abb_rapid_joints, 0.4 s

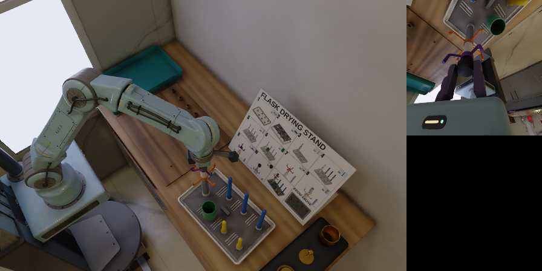R joints 15 36 -43 81 -1 87 126, 479 -363 262, 0 0 -100, -52 -85 0, 30. Torso joints 513. Base. Camera 246 -743 1145, 29 45 -84, 80 -60 -5
MoveAbsJ [15.2,36.1,-43.1,80.6,-0.5,86.9,125.9], vmax, fine, tool0;
g_MoveTo 30.2;
Set_torso [512.7];
Set_base [0.0,0.0,0.0];

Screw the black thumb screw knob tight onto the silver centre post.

MoveAbsJ [14.4,36.6,-45.0,80.9,0.7,87.7,131.3], vmax, fine, tool0;
g_MoveTo 0.4;
